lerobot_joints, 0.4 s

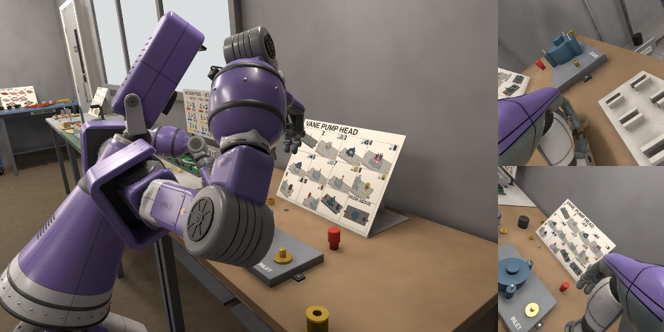R joints 143 86 -54 122 -66 101 -159, 332 -300 321, 0 0 -100, 91 42 0, 52, tips 15 13 124, 23 80 125, 6 81 125, -10 40 66. L joints 114 84 -95 121 116 -56 -61, 377 240 5, 0 -3 -100, -10 99 -3, 9, tips 18 -30 106, 18 -64 108, 6 -43 74, -10 -40 66. Torso joints 353. Base. Camera -54 -909 517, 43 85 -30, 88 -47 -7
{"right_j1.pos": 143.4, "right_j2.pos": 85.8, "right_j3.pos": -53.5, "right_j4.pos": 122.3, "right_j5.pos": -65.9, "right_j6.pos": 100.8, "right_j7.pos": -158.8, "right_grip.pos": 54, "right_thumb_x.pos": 15.1, "right_thumb_y.pos": 13.2, "right_thumb_z.pos": 124.4, "right_index_x.pos": 23.1, "right_index_y.pos": 80.3, "right_index_z.pos": 125.4, "right_middle_x.pos": 5.7, "right_middle_y.pos": 80.6, "right_middle_z.pos": 125.5, "right_ring_x.pos": -9.8, "right_ring_y.pos": 40.3, "right_ring_z.pos": 65.8, "left_j1.pos": 113.6, "left_j2.pos": 84.0, "left_j3.pos": -95.1, "left_j4.pos": 120.6, "left_j5.pos": 116.2, "left_j6.pos": -55.5, "left_j7.pos": -60.6, "left_grip.pos": 9, "left_thumb_x.pos": 17.6, "left_thumb_y.pos": -29.9, "left_thumb_z.pos": 106.0, "left_index_x.pos": 18.0, "left_index_y.pos": -64.4, "left_index_z.pos": 107.8, "left_middle_x.pos": 6.4, "left_middle_y.pos": -43.4, "left_middle_z.pos": 74.1, "left_ring_x.pos": -9.9, "left_ring_y.pos": -40.3, "left_ring_z.pos": 65.7, "t1.pos": 352.8, "forward.pos": 0.0, "left.pos": 0.0, "turn_left.pos": 0.0}

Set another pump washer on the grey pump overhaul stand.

{"right_j1.pos": 143.4, "right_j2.pos": 85.7, "right_j3.pos": -53.5, "right_j4.pos": 122.3, "right_j5.pos": -65.9, "right_j6.pos": 100.8, "right_j7.pos": -158.9, "right_grip.pos": 55, "right_thumb_x.pos": 15.4, "right_thumb_y.pos": 12.4, "right_thumb_z.pos": 124.5, "right_index_x.pos": 23.2, "right_index_y.pos": 80.4, "right_index_z.pos": 125.4, "right_middle_x.pos": 5.8, "right_middle_y.pos": 80.7, "right_middle_z.pos": 125.4, "right_ring_x.pos": -9.8, "right_ring_y.pos": 40.7, "right_ring_z.pos": 65.3, "left_j1.pos": 113.4, "left_j2.pos": 83.9, "left_j3.pos": -95.2, "left_j4.pos": 120.5, "left_j5.pos": 116.1, "left_j6.pos": -55.3, "left_j7.pos": -60.8, "left_grip.pos": 1, "left_thumb_x.pos": 17.6, "left_thumb_y.pos": -34.9, "left_thumb_z.pos": 106.0, "left_index_x.pos": 19.0, "left_index_y.pos": -57.0, "left_index_z.pos": 107.9, "left_middle_x.pos": 6.6, "left_middle_y.pos": -43.6, "left_middle_z.pos": 73.7, "left_ring_x.pos": -9.7, "left_ring_y.pos": -39.9, "left_ring_z.pos": 65.2, "t1.pos": 352.8, "forward.pos": 0.0, "left.pos": 0.0, "turn_left.pos": 0.0}
